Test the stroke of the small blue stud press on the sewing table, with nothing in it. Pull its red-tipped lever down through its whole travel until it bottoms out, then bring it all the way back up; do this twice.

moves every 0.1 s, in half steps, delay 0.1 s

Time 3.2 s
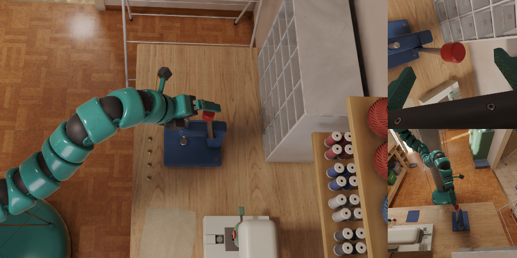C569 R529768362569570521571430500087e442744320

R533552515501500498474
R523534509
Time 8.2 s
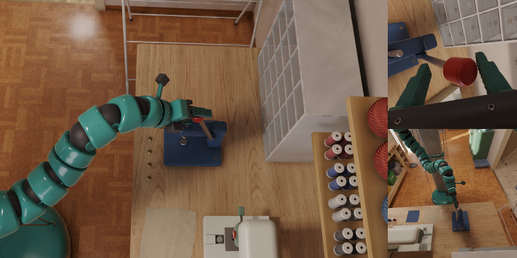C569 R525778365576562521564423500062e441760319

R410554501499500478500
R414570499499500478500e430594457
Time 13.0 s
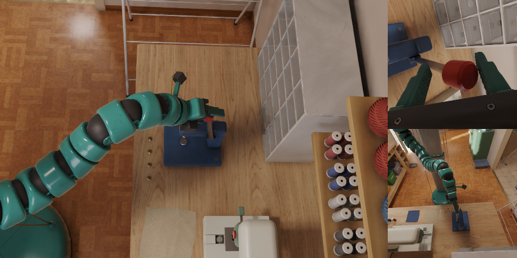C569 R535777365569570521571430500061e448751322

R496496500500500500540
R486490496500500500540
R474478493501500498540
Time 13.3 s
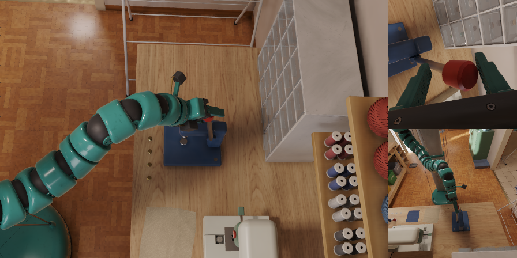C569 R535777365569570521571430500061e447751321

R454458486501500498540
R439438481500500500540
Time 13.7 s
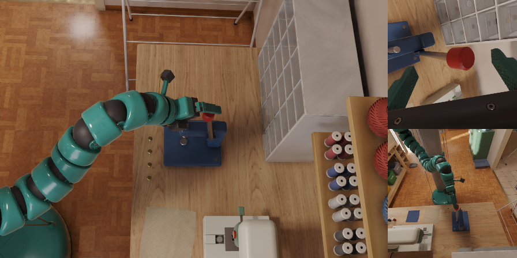C569 R524767362569569522571429500109e443752318

R437430480e485472491
R451448484
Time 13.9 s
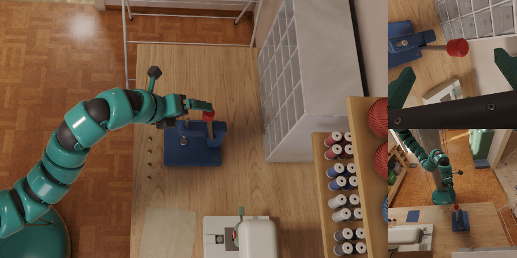C569 R519760360569569522571429500109e442751318

R473472491
R490486497
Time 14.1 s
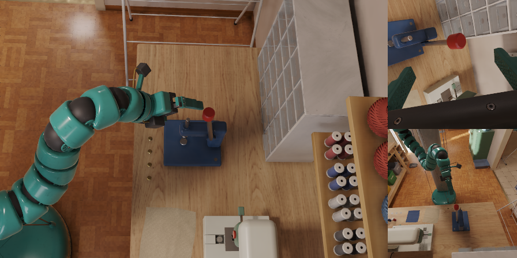C569 R512754358569569522571429500109e441748317

hold
hold
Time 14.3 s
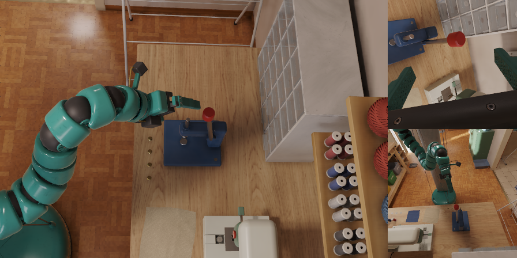C569 R512754358569569521571430500109e441747317

hold
hold
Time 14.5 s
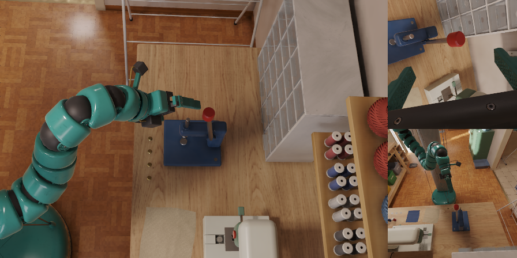C569 R512753358569569521571430500109e441747317

hold
hold
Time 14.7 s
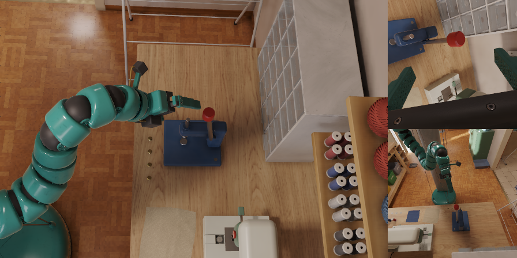C569 R512753358569569521571430500109e441747317

hold
hold
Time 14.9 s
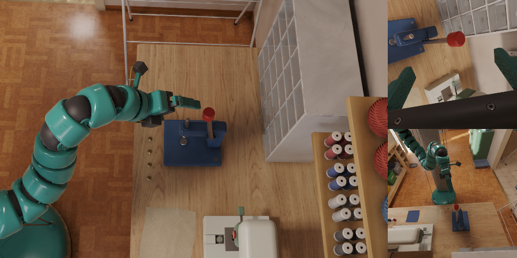C569 R512753358569569521571430500109e441747317

hold
hold
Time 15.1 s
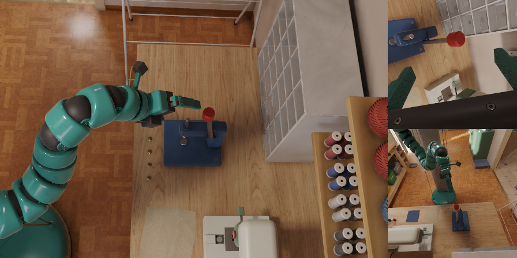C569 R512753358569569521571430500109e441747317

done
